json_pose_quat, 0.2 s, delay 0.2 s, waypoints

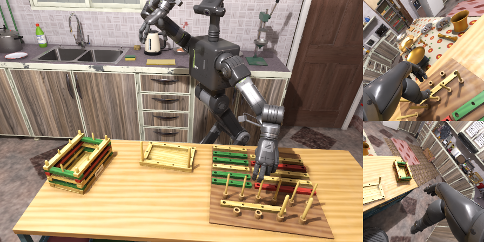R 365 49 503, 0 0 -100, 100 0 0, 96, tips 15 -12 123, 21 106 124, 4 106 125, -13 107 122, -28 104 102. L 253 728 170, 1 -1 -100, -68 -73 -1, 28, tips 15 -25 124, 24 -68 125, 7 -69 125, -10 -40 66, -21 -39 59. Base. Camera 804 1170 806, -39 -74 -54, -89 46 2
{"right": {"position": [0.365, 0.049, 0.503], "rotation": [0.001, -0.707, -0.708, 0.000], "gripper": 0.096, "thumb": [0.015, -0.012, 0.123], "index": [0.021, 0.106, 0.124], "middle": [0.004, 0.106, 0.125], "ring": [-0.013, 0.107, 0.122], "little": [-0.028, 0.104, 0.102]}, "left": {"position": [0.253, 0.728, 0.170], "rotation": [0.000, -0.931, 0.365, -0.007], "gripper": 0.028, "thumb": [0.015, -0.025, 0.124], "index": [0.024, -0.068, 0.125], "middle": [0.007, -0.069, 0.125], "ring": [-0.010, -0.040, 0.066], "little": [-0.021, -0.039, 0.059]}, "base": [0.000, 0.000, 0.000]}

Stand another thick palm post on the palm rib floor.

{"right": {"rotation": [0.000, -0.707, -0.707, 0.001]}, "left": {"position": [0.203, 0.837, 0.167], "rotation": [0.000, -0.974, 0.226, 0.000], "ring": [-0.010, -0.040, 0.064], "little": [-0.021, -0.039, 0.060]}, "base": [0.000, 0.000, -0.001]}
